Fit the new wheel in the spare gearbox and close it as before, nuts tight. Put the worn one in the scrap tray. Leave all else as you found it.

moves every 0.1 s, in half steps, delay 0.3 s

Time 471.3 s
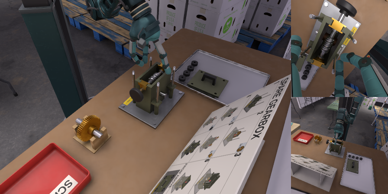C545 R500600393500600500418500557060t500406649i510506653m491505653e455575452

R500522500
R502522500
R500524502
R500522502
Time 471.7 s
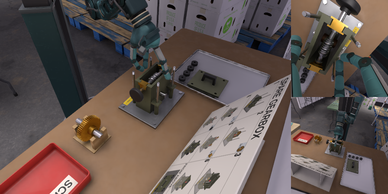C545 R500605393500600500418500557060t500406649i510506653m491505653e454576454

R500514500
hold
hold
hold
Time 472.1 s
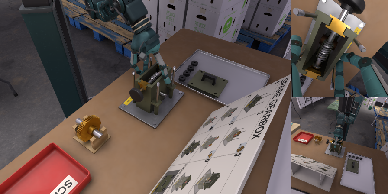C545 R500610393500600500418500557060t500406649i510506653m491505653e453576456

hold
R500500498t500501500
R502500496
R502500496
R502502496
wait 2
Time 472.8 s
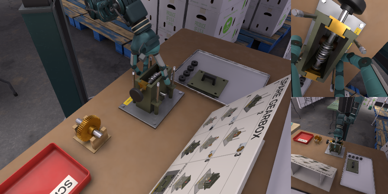C545 R500610393500600500418500557059t500407649i510506653m491505653e453576455

Ri499499499
Ri499499500m500500499
R500500500t500510503
Rt500525507
Rt500526506
Rt500524503
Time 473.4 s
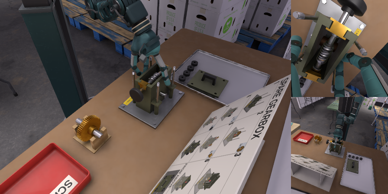C545 R500610392500600500418500557059t500408649i509505653m491505652e453576455

Rt500529502i498499499
Rt500536501i498499498m502499500
Rt500543499i496498497m503498500
Rt500543499m505497500
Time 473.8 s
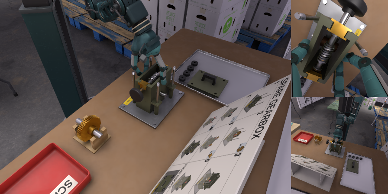C545 R500610392500600500418500557048t500426654i510506653m490506652e453576455

R496502502500500498500t500543498i493496496m507496499
R496502502t500543498i491495495m508495498
hold
hold
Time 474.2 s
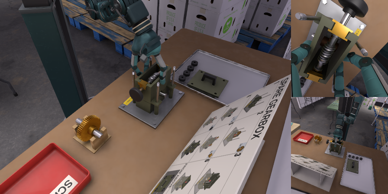C545 R500610392499600500418499557047t500430654i511507653m489506654e454576454

R496500502
R496496502
R496494502
R498492502
R498490502
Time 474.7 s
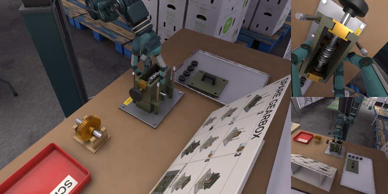C545 R500609392499600501418499557047t500430654i512507653m489506655e454576454

R500488502
R500484502
R500482500
hold
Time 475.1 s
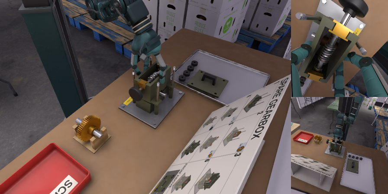C545 R500609392499600501418498557048t500432654i512507654m488507656e454576454

hold
hold
R502486500500500500500
R502480500
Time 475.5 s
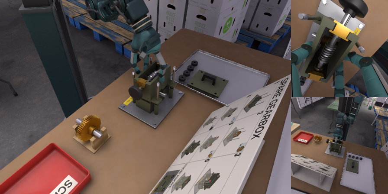C545 R500607392499600501418499557048t500432654i513508654m487507657e454575454

R504478500500500502500
R504470500500500502500
R504472498500500502500
R504476498502500502500
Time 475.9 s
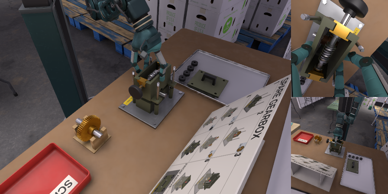C545 R500606392498600502418497557048t500432654i513508654m487507657e456575452

R504476498
R502474498500500500500
R502472500
R502468500
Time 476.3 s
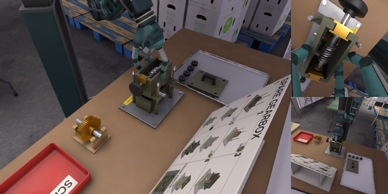C545 R501601391494600504418493557048t500433654i513508654m487507657e458574448

R500466500
R500466500
R500466502
R500468502
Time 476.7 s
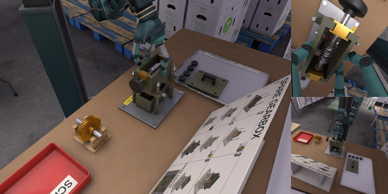C545 R501597391493600505418492557050t500433654i514508655m486508657e460573445

R500468502
R500468502
R500478502
hold
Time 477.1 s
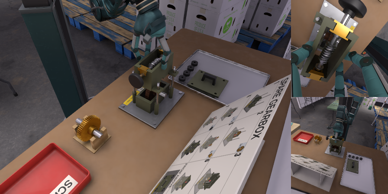C545 R501591391494600505418492557050t500433654i514508655m486508657e462572443

hold
hold
hold
hold
hold
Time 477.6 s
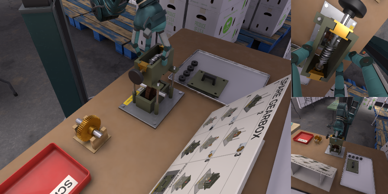C545 R501588391494600505418492557050t500433654i515508655m486508657e462571442

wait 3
R500492500
hold
hold
R500480502
R500466502
R500460502
R500462500
R499468492
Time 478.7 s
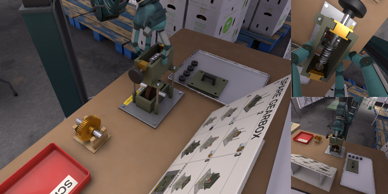C545 R501586391494600505418492557050t500433654i515508655m486508657e463571440

R496474480
R491482465
R488488449
R487492437
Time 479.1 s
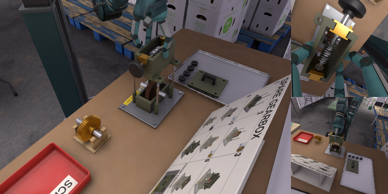C545 R501580389494600505418492557050t500433654i515508655m486508657e466569436

R488494429
R490496423
R488496423
R486494425
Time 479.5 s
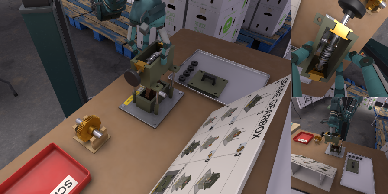C545 R499580375494600505418492557050t500433654i515508655m486508657e466564427

R484492427
R484498429
R487508433
R489522439
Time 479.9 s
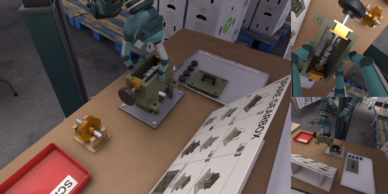C545 R496580358494600505418492557050t500434654i515508655m486508657e465558417

R492534446
R492542454
R493546460
R496548472
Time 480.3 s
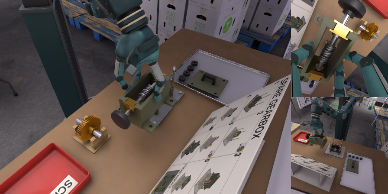C545 R494587344494600505418492557050t500434654i515508655m486508657e464553410

R499552486
R502554496
R502556502
R502556504
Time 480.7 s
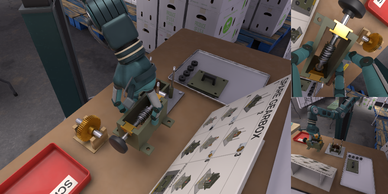C545 R493599337494600505418492557050t500434654i515508655m486508657e463551408

R500556504
R498548502
R498538502
R500524502
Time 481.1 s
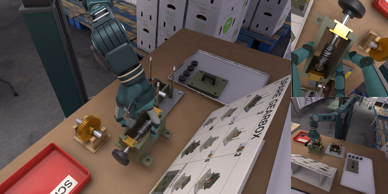C545 R493614338494600505418492557050t500434654i515508655m486508657e463551408

R502514502
R502506502
R500502502
hold
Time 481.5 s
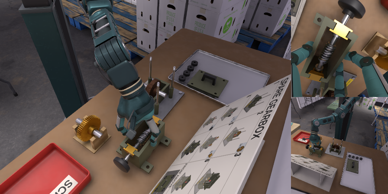C545 R493622338494600505418492557050t500434654i515508655m486508657e463551408

hold
R500494500
R500494500498500496500
hold
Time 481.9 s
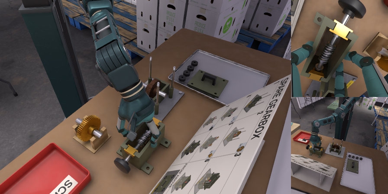C545 R493623338494600505418492557050t500434654i515508655m486508657e463551408

hold
Rt500513501i502501500m501500500
Rt500492500i504502499m499500499
Rt500493501i506503499m499501498
Rm500500497
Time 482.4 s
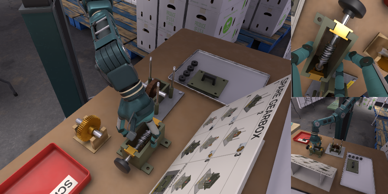C545 R493623338494600504418493557050t500433654i515509655m485508657e463551408

Rt500493500m502499497
R500510502502500502500t500490498i499499500m503498498
Rt500488497i497498500m504498499
Rt500488496m504498501
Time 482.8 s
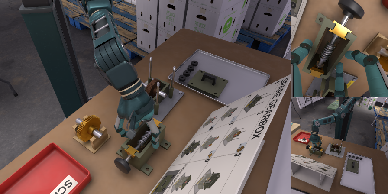C545 R493622338495600503418494557061t500425655i520512654m484509655e463551408

Rt500490496m506496501
Rt500491497i499499501m508495501
Rm505497501
Rt500498499m503498500
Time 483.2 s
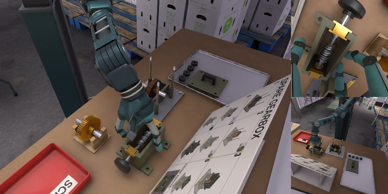C545 R493623338494600504418493557068t500410651i518510654m486508656e463551408

R502498500t500502501m499500499
R500486500t500502500m493504499
R500472500t500500499m489506500
R500464502t500499499m489506499
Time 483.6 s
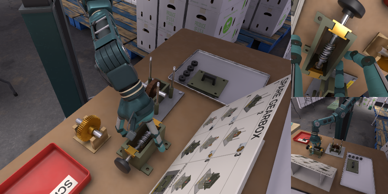C545 R493622338494600504418493557069t500406649i517510655m488507658e463551408

R498466502t500500501i500500499m496502498
R498466502t500504502i501501499m502499497
R498468502500500500500t500506503i501501498m504498497
R498480502t500507502
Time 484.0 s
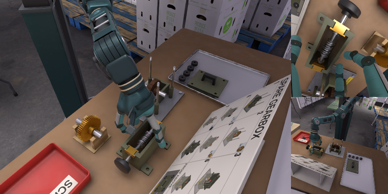C545 R493616338495600504418493557076t500405649i517510655m478513657e463552409

Ri501501499m501499498
Rt500501500
hold
Rt500507501i491495500m508495500
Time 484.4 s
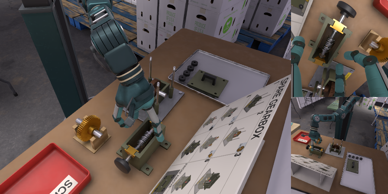C545 R492611338495600504418494557069t500413652i518510653m482511653e463553410

Rt500522505m509495500
Rt500526505
Rt500525502
Rt500520498
Rt500516497
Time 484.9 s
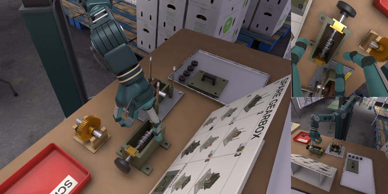C545 R492611338495600504418493557050t500427655i512507653m488507653e463553410

Rt500512497
Rt500507498
hold
Rt500501499
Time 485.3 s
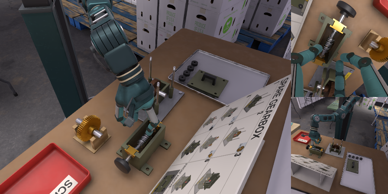C545 R492611338495600504418493557029t500453654i509505653m491505653e463553410

hold
hold
R503472516498500498500
R505444536496500494500
R506438546495500492500
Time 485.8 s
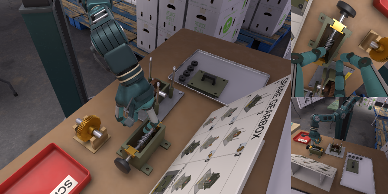C545 R492611338495600504418493557026t500458652i509505653m491505653e463553410

R508444550498500494500
R511458559498500496500
R516474571
R520488579
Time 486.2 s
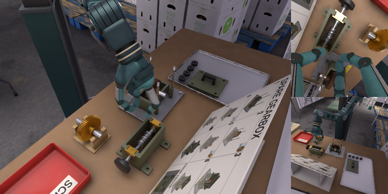C545 R494599347499600500418499557026t500458652i509505653m491505653e461560418

R523494584
R523498586
R523500584
R520506573
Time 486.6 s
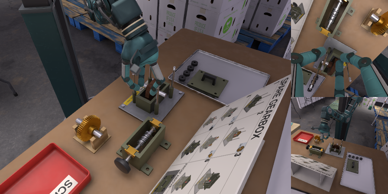C545 R498595364500600499418501557026t500458652i509505653m491505653e461567430

R517512559
R512522549
R511528543
R511532537
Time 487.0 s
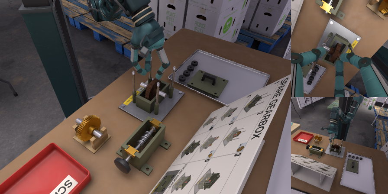C545 R502596380500600499418500557026t500458652i509505653m491505653e460572441

R509530533
R506520520
R502506506
hold
